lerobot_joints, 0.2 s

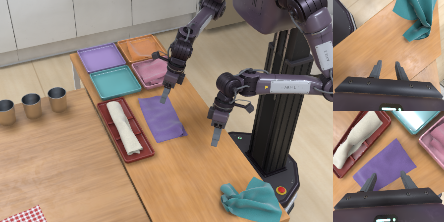R joints 1 16 -38 105 -15 -82 -85, 417 -53 73, 30 0 -96, -60 -78 -19, 68. L joints -22 26 -18 123 25 -85 -38, 370 263 102, 26 21 -94, 62 72 33, 38. Torso joints 791. Base. Camera 1067 1300 1339, -33 -67 -67, -91 42 3
{"right_j1.pos": 0.8, "right_j2.pos": 16.2, "right_j3.pos": -38.0, "right_j4.pos": 105.4, "right_j5.pos": -15.3, "right_j6.pos": -82.3, "right_j7.pos": -84.9, "right_grip.pos": 62, "left_j1.pos": -21.9, "left_j2.pos": 26.0, "left_j3.pos": -17.7, "left_j4.pos": 122.9, "left_j5.pos": 25.2, "left_j6.pos": -84.9, "left_j7.pos": -38.4, "left_grip.pos": 34, "t1.pos": 791.1, "forward.pos": 0.0, "left.pos": 0.0, "turn_left.pos": 0.0}

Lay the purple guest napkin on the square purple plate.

{"right_j1.pos": 2.0, "right_j2.pos": 12.7, "right_j3.pos": -35.9, "right_j4.pos": 102.3, "right_j5.pos": -19.6, "right_j6.pos": -83.5, "right_j7.pos": -89.8, "right_grip.pos": 62, "left_j1.pos": -22.2, "left_j2.pos": 19.8, "left_j3.pos": -10.7, "left_j4.pos": 120.6, "left_j5.pos": 25.6, "left_j6.pos": -85.9, "left_j7.pos": -40.4, "left_grip.pos": 34, "t1.pos": 791.1, "forward.pos": -0.1, "left.pos": 0.0, "turn_left.pos": 0.0}
